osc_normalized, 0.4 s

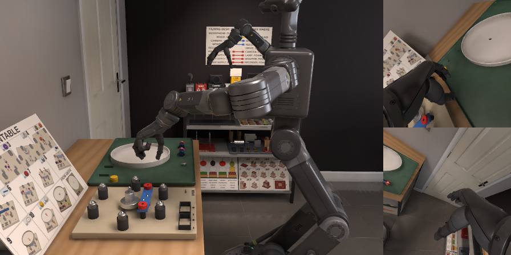R 305 -330 353, 0 0 -100, 100 0 0, 96, tips 15 -12 123, 21 106 124, 4 106 125, -13 107 122, -28 104 102. L 437 355 102, 0 0 -100, -100 -3 0, 40, tips 15 -20 124, 24 -74 125, 6 -75 126, -10 -41 65, -21 -39 59. Base. Camera 40 1368 524, 23 -93 -28, -97 -24 1

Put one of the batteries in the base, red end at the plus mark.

[0.000, 0.000, 0.000, 0.000, 0.000, 0.000, -1.00, 0.000, 0.000, 0.000, 0.000, 0.000, 0.000, 0.000, 0.000, 0.000, 0.000, 0.000, 0.000, 0.000, 0.000, 0.000, -0.072, -0.527, -0.044, 0.001, -0.007, 0.118, 0.17, 0.000, 0.000, 0.000, 0.000, 0.000, 0.000, 0.000, 0.000, 0.000, 0.000, 0.000, 0.000, 0.000, 0.000, 0.000, 0.000, 0.000, 0.000]
